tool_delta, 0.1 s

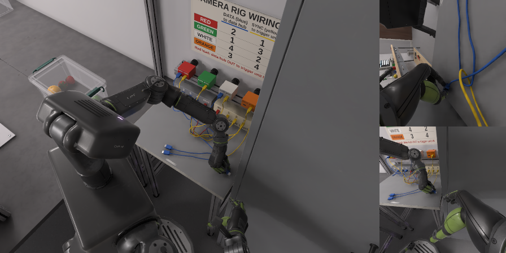R 100 949 312, -44 78 45, 71 0 70, 96, tips 15 -12 123, 21 106 124, 4 106 125, -13 107 122, -28 104 102. L 143 1066 534, 57 78 -26, 70 -29 65, 1, tips 12 -34 124, 16 -58 124, 7 -43 68, -10 -41 61, -22 -40 55. Base. Camera 1085, -1 81 58, 100 1 0

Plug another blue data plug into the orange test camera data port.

R499501500500500500500 L501499502513500491499t503500499i500498499r500500500l500500500 B500500500
